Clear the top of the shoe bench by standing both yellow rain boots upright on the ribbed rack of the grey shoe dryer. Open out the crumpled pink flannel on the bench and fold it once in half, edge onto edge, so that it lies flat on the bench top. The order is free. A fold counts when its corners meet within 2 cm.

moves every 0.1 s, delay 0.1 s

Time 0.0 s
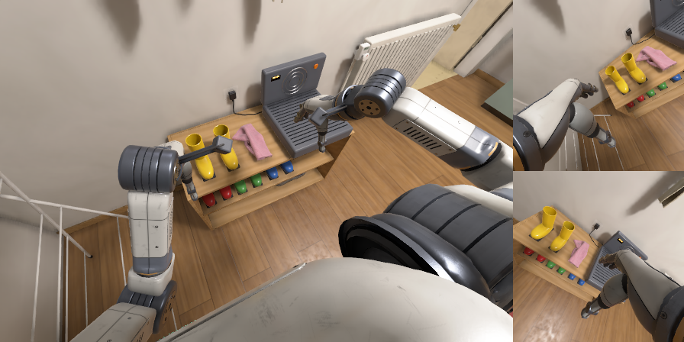C560 R534602339500600501457499590096t515488623i521606624m504606625r487607622l472604602e598565276 L456602306500600501543501410096t515512623i521394624m504394625r487393622l472396602e450605242 E475559

hold
E503490
E510465
E518435
E523416
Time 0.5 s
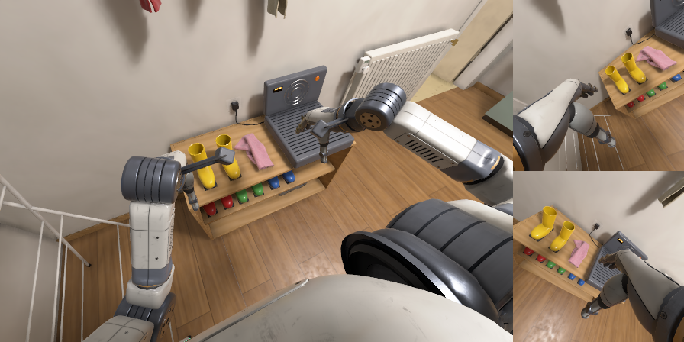C557 R535603338500600501458499591096t515488623i521606624m504606625r487607622l472604602e599566274 L457603306500600501542501409096t515512623i521394624m504394625r487393622l472396602e450605242 E476555

E522420
E516444
hold
hold
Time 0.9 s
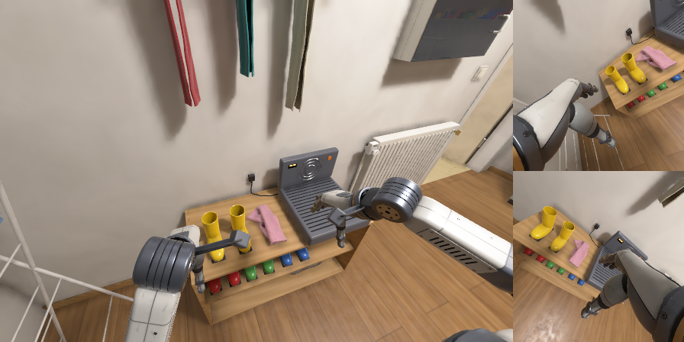C538 R550610332500600501467499594096t515488623i521606624m504606625r487607622l472604602e607573262 L469610307500600501533501406096t515512623i521394624m504394625r487393622l472396602e456613244 E481537

hold
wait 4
Rr500499500
Ri501500500m501500500r500482501l500495503
Ri502500500r501452490l503467506
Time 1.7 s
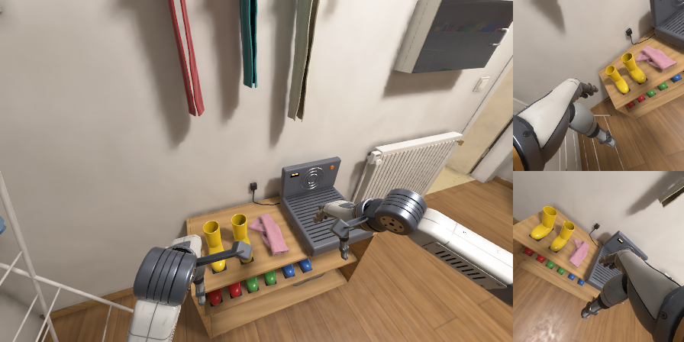C536 R551611331500600501468499595096t515488623i521606624m504606625r487606622l472604602e607574260 L470611308500600501532501405096t515512623i521394624m504394625r487393622l472396602e456614244 E481536

Ri502500500m502500500r502438461l507440489
Rr502456449l507443460
Rl502471455
Rr501498481
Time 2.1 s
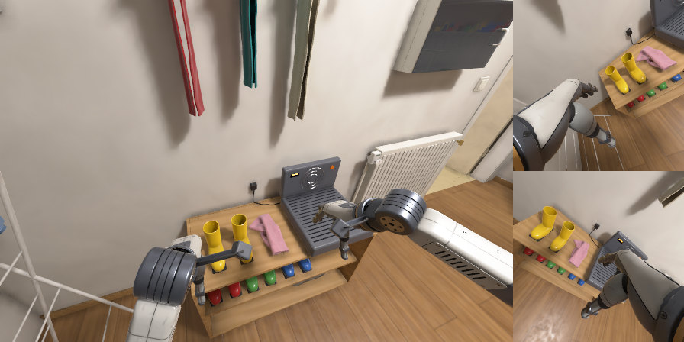C536 R551611331500600501468499595096t515488623i523605624m506606625r489542587l478544591e607574260 L470611308500600501532501405096t515512623i521394624m504394625r487393622l472396602e456614244 E481536

Rl501501489
Rr500500495l501500495
Lr500501500
Li501500500m501500500r500518501l500505503
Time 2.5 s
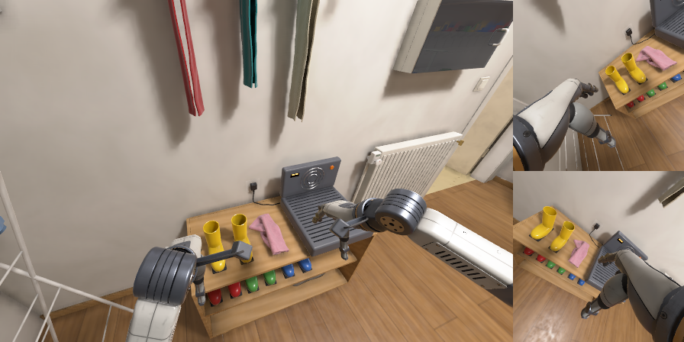C536 R551611331500600501468499595096t515488623i523606624m506606625r490540567l479539561e607574260 L470611308500600501532501405096t515512623i521394624m504394625r487393622l472396602e456614244 E481536

Li502500500r501547490l503533506
Li502500500m502500500r502563461l507560489
Lr502544450l507557460
Lr501518457l502529454
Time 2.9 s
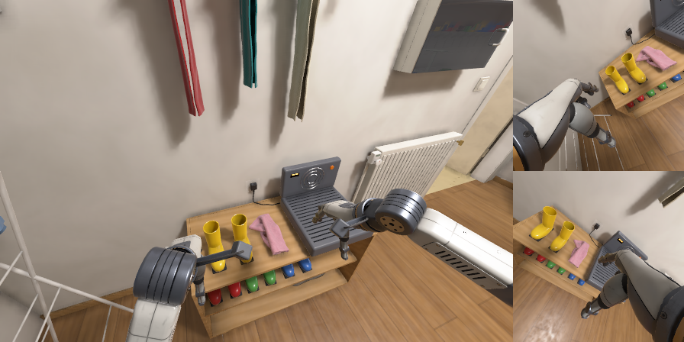C536 R551611331500600501468499595096t515488623i523606624m506606625r490540566l479539559e607574260 L470611308500600501532501405096t515512623i523395624m505394625r488442610l476431608e456614244 E481536

Lr501502480l501506472
hold
R499500501t500504501i501494501m500495500 L499500500t500496501i501506501m500505500r500500498l501500496
R492502505501501500500t500512501i500485501m500488500 L495503501501501499500t500488501i501515501m500512500r500500499e491501498
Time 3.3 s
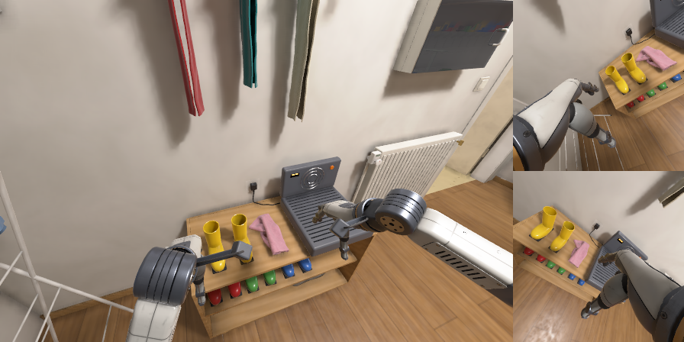C536 R551611331500600501468499595096t515488623i523606624m506606625r490540566l479539559e607574260 L470611308500600501532501405096t515512623i523394624m506394625r490460567l478462563e456614244 E481536

R484503510503502500500i500486501m500488500 L490505503502502498500i500514501m500512500e481501495
R483503512503502500500t500513500i500489500m500488500e501473522 L488505504502502497500t500487500i500511500m500512500e480500494
R486503510503501501500t500512500i500489500m500488500e500475520 L490505503t500488500i500511500m500512500e483500494
R488504509503501501500t500513500i500489500m500488500e497491515 L492505502501501498500t500486500i500511500m500512500e485500494
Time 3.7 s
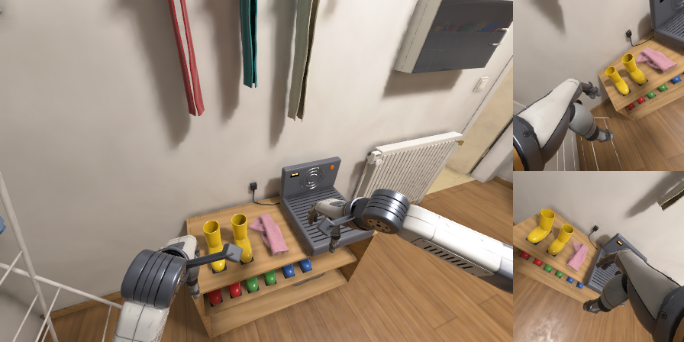C536 R546612334500600504470496595076t515501624i523590626m506593625r490540566l479539559e608567267 L467612309503600503530502405076t515499624i524410626m506407625r490460566l479461560e450614242 E481536

R488503509502502501500t500513500i500489500m500488500e493513511 L492504502502501498500t500487500i500511500m500512500e486500494
R486503509502502501500t500512500i500488500m500488500e489525510 L491504503502502498500t500489500i500512500m500512500e486500493
R484504509502501501500t500510500i500495500m500489500 L490505503501502498500t500490500i500511500m500512500e485499493
R475506515504502501500t500502500i500495500m500495500 L485509504502503496500t500491500i500506500m500505500e479499488
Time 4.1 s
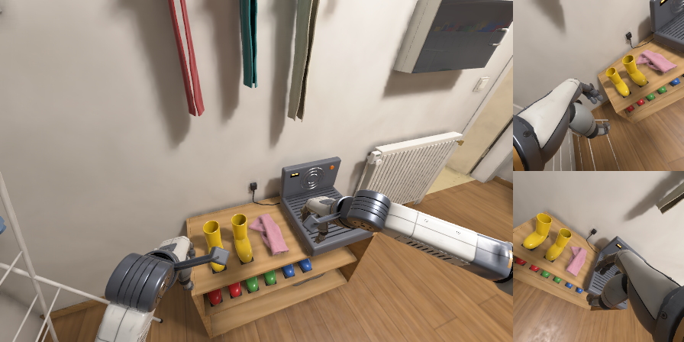C536 R541613338498600507472493596045t515516624i523576626m506578625r490540566l479539559e605569272 L463614310506600505528503404045t515484624i524424626m506422625r490460566l479461560e444614240 E481536

R464509523506503501500t500502500m500497500 L478512506504504495500t500498500i500504500m500505500e477500481
R457510527507503501500t500499500 L474514508504504494500t500497500m500503500e481500478
R458509527507504501500t500508499i500495499m500495499r500500499l500500499 L474513508504504494500t500499500i500503500m500502500l500500499
R458509526508504501500t500502500i500498500m500499500r501500500l501500500 L474513507505504494500t500491499i499505499m500504499r500500498l500500498
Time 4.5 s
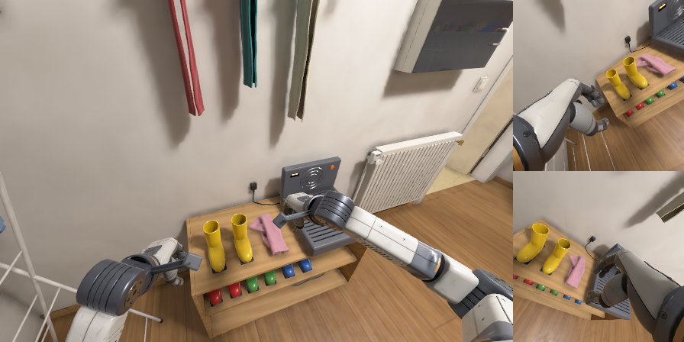C536 R527616348497599514476486596036t515520624i523571626m506571625r490540566l479539559e591588281 L455619313513599509524506403031t515477624i524432626m506431625r490460566l479461560e435613233 E481536

R458509526508504501500t500508499i500496499m500496499r500500499l500500499 L473514508505504494500t500498500i500501500m500502500r500500499l500500499
R459509526507504502500t500499500i500502500m500502500r500500501l500500501 L474514508505504494500i500498500m500501500
R459510527507504502500 L474513508505505494500m500499500r500500501l500500501
R460511527508504501500 L474513507504505495500
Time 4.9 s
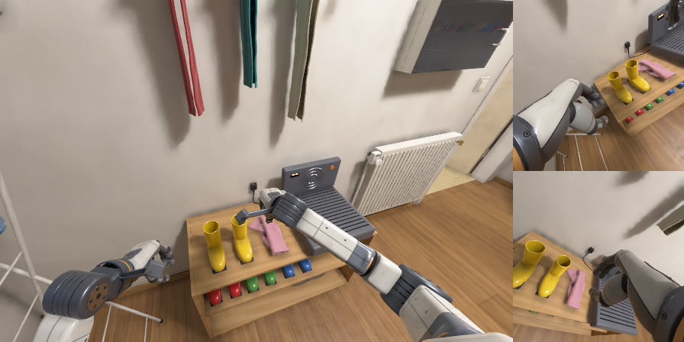C536 R508620359496597524482475595026t515526624i523567625m506568625r490540565l479539559e571598289 L444625316523596515518511402024t515473624i524434625m506433625r490460565l478461559e429613226 E481536

R461510526507504502500 L475513507504504495500
R468508521506503502500 L480511506504503495500
R478506515505502501500 L486508505503502497500
R490504508 L492504502501501499500
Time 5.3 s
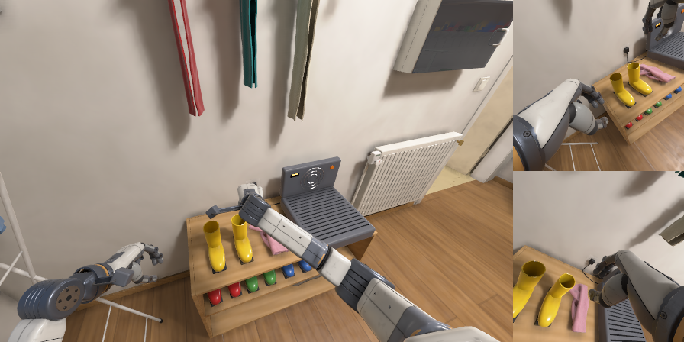C536 R492623370496594533488466593032t515524624i523570625m506571625r490540566l478539560e552600293 L434630320531593519513515402027t515474624i524432626m506432625r490460566l478461560e425611223 E481536

L497501501
hold
R501501500
hold
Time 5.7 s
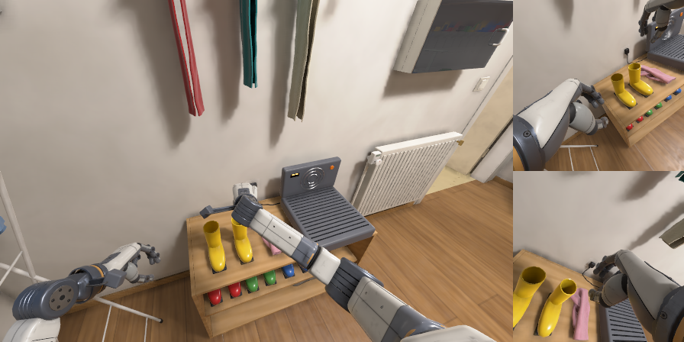C536 R489624373496593536489464593032t515524624i523570625m506571625r490540566l478539560e549600293 L431631320532593519512516402027t515474624i524432626m506432625r490460566l478461560e424610223 E481536

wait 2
Re502501503 L500499500e500504501
Re502503504 Le499507502
Re501506503 Le498508502
Re500506503 Le497508502
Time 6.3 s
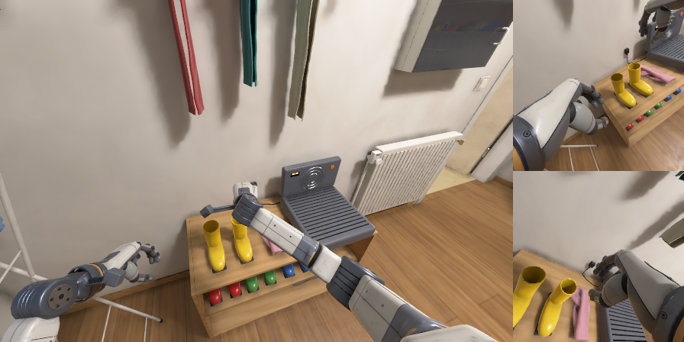C536 R486626373496593535490464593032t515524624i523570625m506571625r490540566l478539560e546602295 L428632322532593519511516402027t515474624i524432626m506432625r490460566l478461560e420613225 E481536

R500499500e500507503 Le497509502
R500499500e499508503 Le497510503
Re499510504 Le496511504
Re499510505 Le496512505
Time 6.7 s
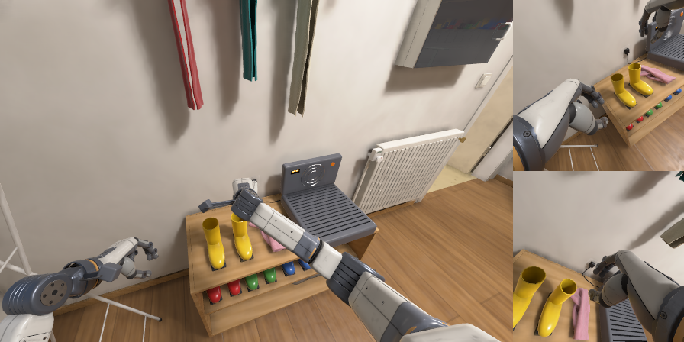C536 R485621374496593536489464593032t515524624i523570625m506571625r490540566l478539560e546601297 L428627321532593519512516402027t515474624i524432626m506432625r490460566l478461560e419612226 E481536

Re499511505 Le496513505
Re498512505 Le495513506
Re498512506 Le494514507
Re497512507 Le494514508
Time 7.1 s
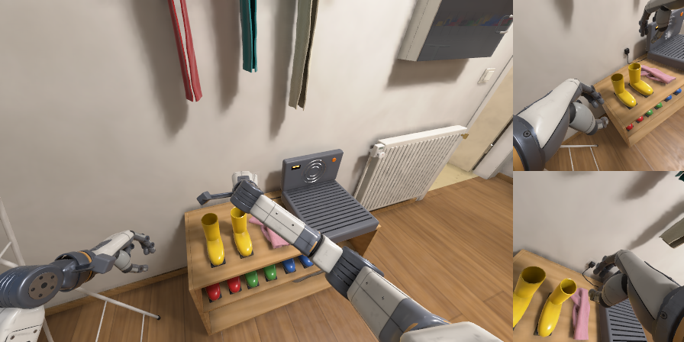C536 R489614373496593536489464593032t515524624i523570625m506571625r490540566l478539560e550599297 L432620320532593519512516402027t515474624i524432626m506432625r490460566l478461560e422610227 E481536

R500499501500501500500e497513506 Le494515508
Re496513507 Le494515509
Re497513507 Le494515510
Re497513506 L499500501e494514510
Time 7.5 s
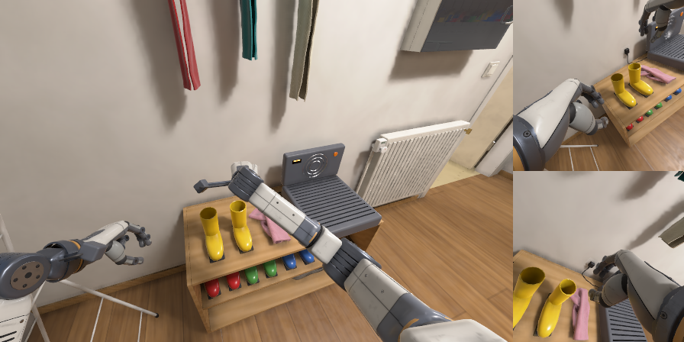C536 R486605374496593536490464593032t515524624i523570625m506571625r490540566l478539560e545596301 L429611322533593519511516402027t515474624i524432626m506432625r490460566l478461560e414608232 E481536

R500500500e497512506 Le495513510
Re497511506 Le495513510
Re496511506 Le495513510
Re495511506 Le495512511
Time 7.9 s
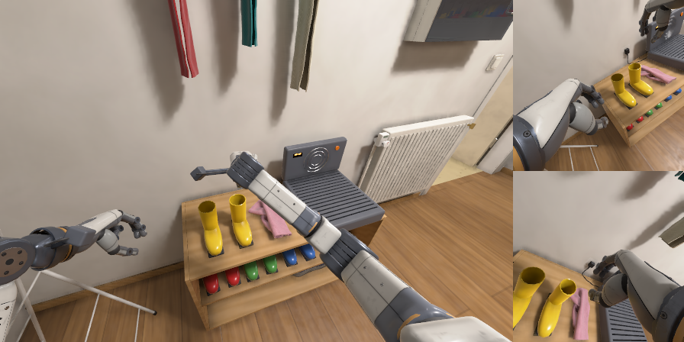C536 R483593373496593536489464593032t515524624i523570625m506571625r490540566l478539560e541589303 L426599320532593519512516402027t515474624i524432626m506432625r490460566l478461560e411602235 E481536

Re496510506 Le495511511
Re496510506 Le495511511
Re495510506 Le495511511
Re495510506 L500500500500499500500e495510511
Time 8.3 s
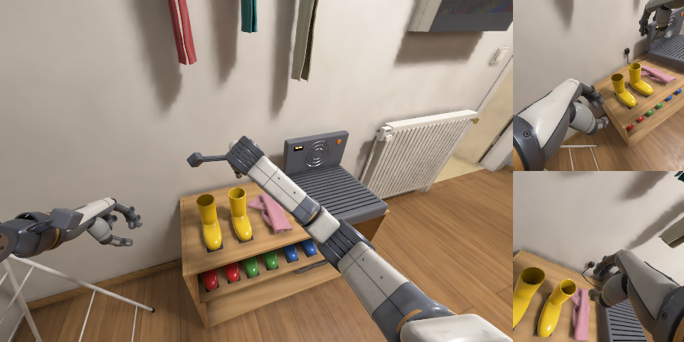C536 R485587374496593536489464593032t515524624i523570625m506571625r490540566l478539560e541588307 L428594322532593519512516402027t515474624i524432626m506432625r490460566l478461560e410601241 E481536

Re495509506 Le496510511
Re495509506 L500500501e496509512
Re495508506 Le496509512
Re495508505 L499501500e496509512
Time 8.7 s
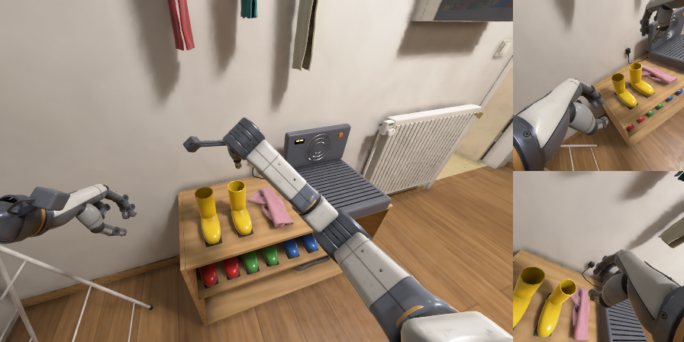C535 R485576373496593536488464593032t515524624i523570625m506571625r490540566l478539560e540580309 L428582321532593520513516402027t515474624i524432626m506432625r490460566l478461560e409594245 E481536

R500500501e495508505 Le497508511
Re495507504 Le497507511
Re495507504 Le497507511
Re495507504 Le498506510
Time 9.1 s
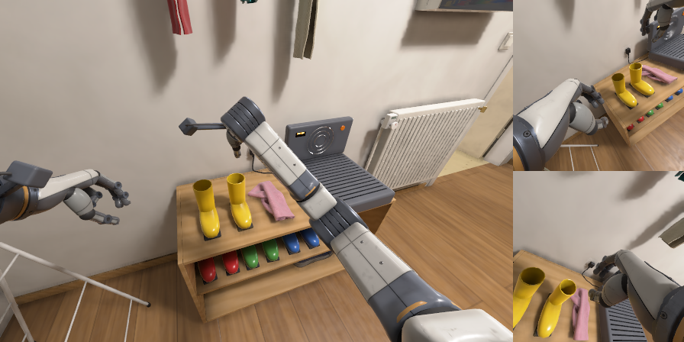C536 R484567373496593536488464593032t515524624i523570625m506571625r490540566l478539560e536575311 L427573320532593520513516402027t515474624i524432626m506432625r490460566l478461560e406589249 E481536

Re496505503 Le499505508
Re497504502 Le499504506
Re498503502 L500501501e499503505
Le499503504
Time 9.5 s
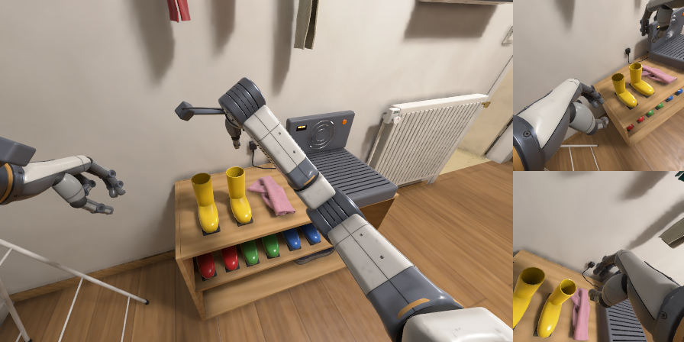C536 R486562373496593536489464593032t515524624i523570625m506571625r490540566l478539560e536572312 L429568320532593520513516402027t515474624i524432626m506432625r490460566l478461560e407586253 E481536

R500501500
Re499502501 Le500502502
hold
hold
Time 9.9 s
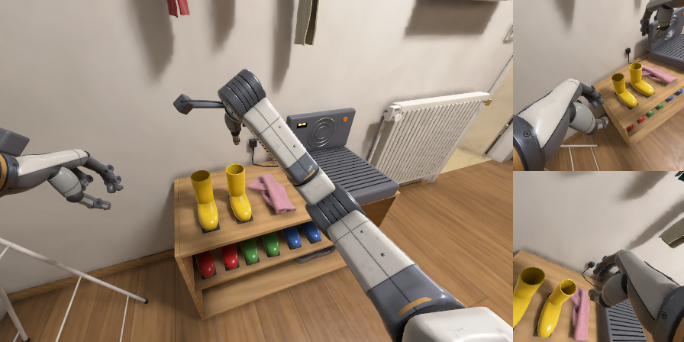C536 R484560373495593536488464593032t515524624i523570625m506571625r490540566l478539560e535570313 L428566319532593520514516402027t515474624i524432626m506432625r490460566l478461560e407584253 E481536

hold
hold
R498511505
R497523511
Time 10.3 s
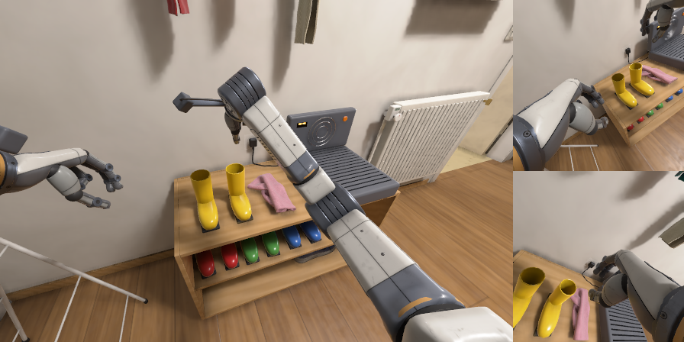C536 R484559373495593536488464593032t515524624i523570625m506571625r490540566l478539560e535570313 L428565319532593520514516402027t515474624i524432626m506432625r490460566l478461560e407583254 E481536

R495535518
R493542521
R493547520
R494547517
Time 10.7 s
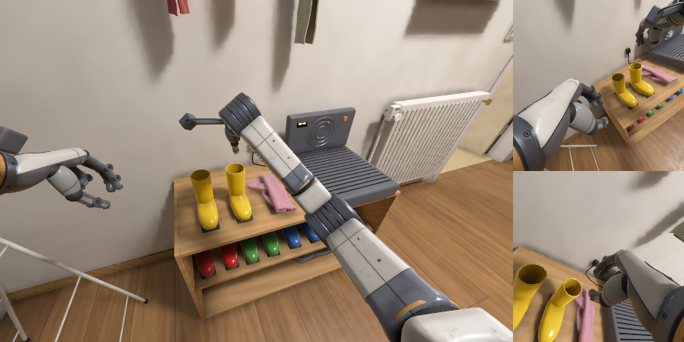C536 R482572380496594535488465593032t515523624i523570625m506571625r490540566l478539560e535576311 L428565319532593520514516402027t515474624i524432626m506432625r490460566l478461560e407583254 E481536

R496539510
R498528504
R500515501
hold
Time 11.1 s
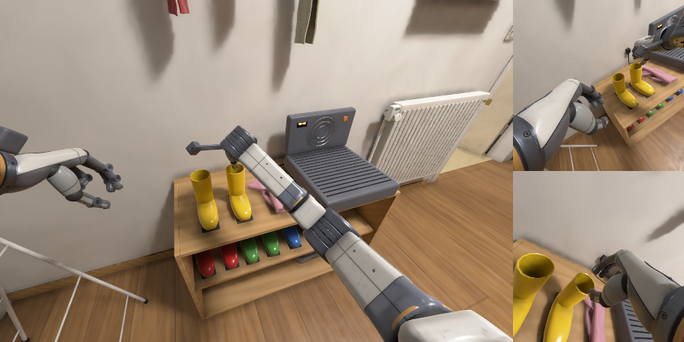C536 R480589384496593535488464593032t515523624i523570625m506571625r490540566l478539560e535583308 L428565319532593520514516402027t515474624i524432626m506432625r490460566l478461560e407583254 E481536

hold
hold
R499510497t500504500i500496500m500496500
R498520494
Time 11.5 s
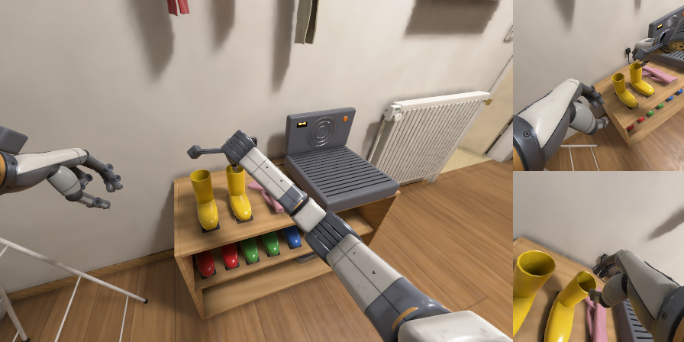C536 R480590385495593536488464593032t515523624i523570625m506571625r490540566l478539560e536584308 L428565319532593520514516402027t515474624i524432626m506432625r490460566l478461560e407584254 E481536

R498526495i500496500m500496500
R499527498t500503500i500496500m500496500
R500526500t500503500i500496500m500496500
R500521500i500496500m500496500
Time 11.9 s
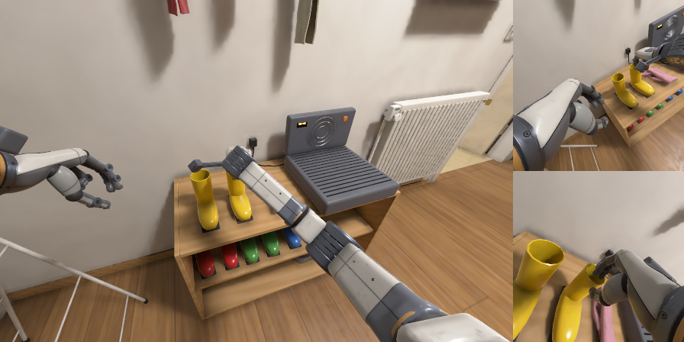C536 R480600383496593535488464593023t515528624i523565625m506566625r490540566l478539560e537589305 L428565319532593520514516402027t515474624i524432626m506432625r490460566l478461560e407584254 E481536

R500512500t500503500i500496500m500496500
Rt500503500i500496500m500496500
Rt500503500i500501500m500496500
Rt500503500i500501500m501500500
